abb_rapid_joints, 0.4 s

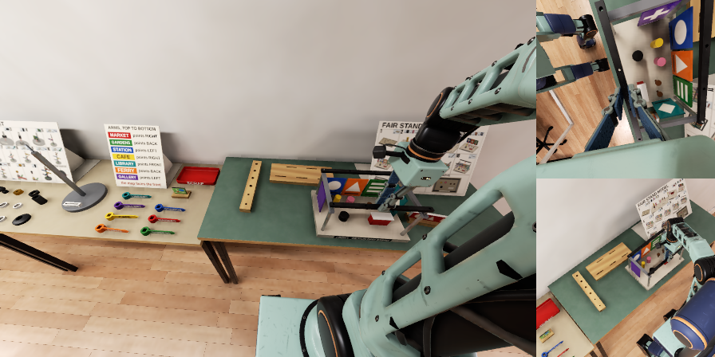R joints -10 -1 -40 120 0 61 60, 334 -177 194, 0 0 -100, 100 0 0, 13. Torso joints 279. Base. Camera 1 140 617, 70 4 -72, 6 -100 0
MoveAbsJ [-9.9,-0.7,-40.1,119.7,-0.3,61.0,60.1], vmax, fine, tool0;
g_MoveTo 12.8;
Set_torso [279.5];
Set_base [0.0,0.0,0.0];

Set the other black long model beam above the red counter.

MoveAbsJ [-9.7,-0.1,-40.2,119.8,0.1,60.5,59.5], vmax, fine, tool0;
g_MoveTo 0.0;
